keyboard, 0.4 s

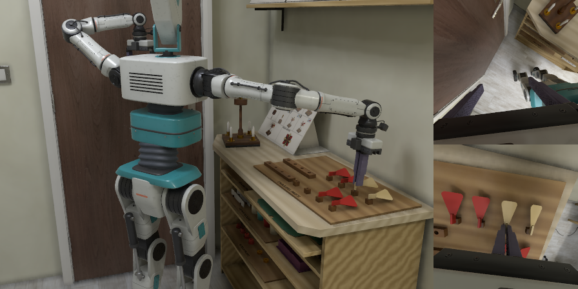R 492 583 1462, -7 100 -3, 35 0 -94, 5. L -359 294 2128, 0 100 0, 83 0 -56, 128. Base. Camera 1492, 0 29 96, 100 1 0

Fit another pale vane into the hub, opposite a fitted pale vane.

R> a19 r36 w36 q2 j1 x4
